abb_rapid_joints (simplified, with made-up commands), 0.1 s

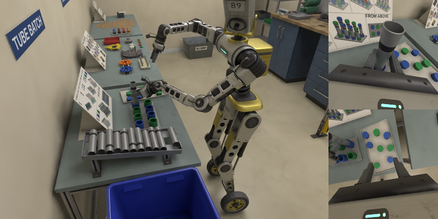R joints 96 77 -90 110 81 -74 30, 473 -362 1067, 42 3 -91, 7 -100 0, 56. L joints 45 -3 -57 65 2 -36 37, 619 -128 943, 78 -47 -41, -51 -86 1, 35. Torso joints 466. Base. Camera 576 1165 1665, -9 -83 -55, -99 13 -4
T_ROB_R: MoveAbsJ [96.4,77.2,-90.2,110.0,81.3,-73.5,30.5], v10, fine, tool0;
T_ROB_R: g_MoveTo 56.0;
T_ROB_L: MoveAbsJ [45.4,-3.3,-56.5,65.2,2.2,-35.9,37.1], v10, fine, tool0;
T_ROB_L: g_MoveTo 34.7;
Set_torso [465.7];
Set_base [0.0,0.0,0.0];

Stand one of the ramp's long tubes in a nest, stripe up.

T_ROB_L: MoveAbsJ [44.1,-4.0,-56.3,62.6,0.2,-33.1,37.7], v150, fine, tool0;
T_ROB_L: g_MoveTo 24.7;
